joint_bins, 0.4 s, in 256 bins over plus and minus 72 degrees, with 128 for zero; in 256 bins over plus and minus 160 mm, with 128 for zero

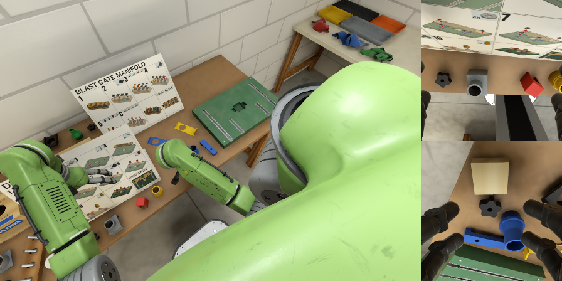R joints -21 -41 57 89 117 127 122, 373 -165 99, 15 -27 -95, 87 50 0, 62, tips 18 -39 146, 18 39 147, -18 39 147, -18 -39 147. L joints -3 -24 82 54 123 144 -144, 472 180 185, 0 0 -100, 0 -100 0, 126, tips 18 74 147, 18 -74 147, -18 -74 147, -18 74 147. Torso joints 848. Base. Camera 85 -41 818, 40 -31 -86, -61 -79 0

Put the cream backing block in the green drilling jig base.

130 132 117 122 140 107 143 125 128 128 128 128 128 128 128 128 128 128 128 128 128 128 128 128 128 128 128 255 128 128 128 128 128 128 128 128 128 128 128 128 128 128 128 128
